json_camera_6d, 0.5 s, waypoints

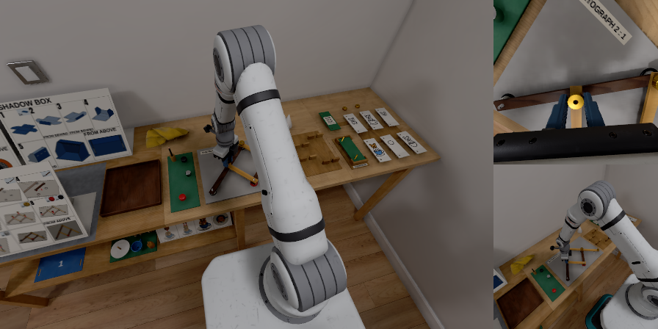R -80 -12 935, 0 60 80, 51 -69 52, 24. Base. Head -14 53. Camera 803, 0 -60 -80
{"arm": {"position": [-0.080, -0.012, 0.935], "rotation": [-0.863, -0.403, 0.306, 0.506, -0.690, 0.518], "gripper": 0.024}, "base": [0.000, 0.000, 0.000], "head": [-0.243, 0.925]}

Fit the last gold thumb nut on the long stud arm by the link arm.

{"arm": {"position": [-0.080, -0.011, 0.937], "rotation": [-0.863, -0.403, 0.306, 0.506, -0.690, 0.518], "gripper": 0.018}, "base": [0.000, 0.000, 0.000], "head": [-0.243, 0.925]}
